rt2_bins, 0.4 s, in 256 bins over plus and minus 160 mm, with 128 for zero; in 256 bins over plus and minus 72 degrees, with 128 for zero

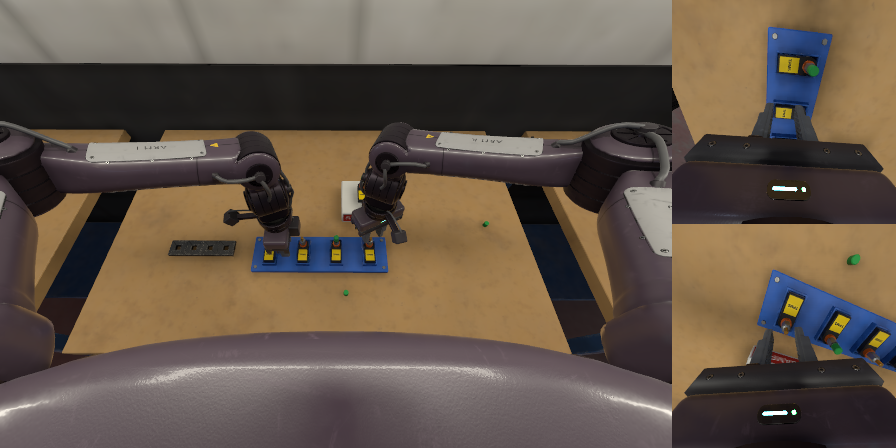R 451 -93 87, 0 0 -100, -43 90 -1, 30. L 416 125 97, 0 0 -100, 100 1 0, 30. Base. Head 0 60. Camera 124 1 704, 50 0 -86, 0 -100 0

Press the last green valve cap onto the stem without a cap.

0 137 89 134 128 128 129 185 89 67 106 128 127 127 186 128 128 128 128 128
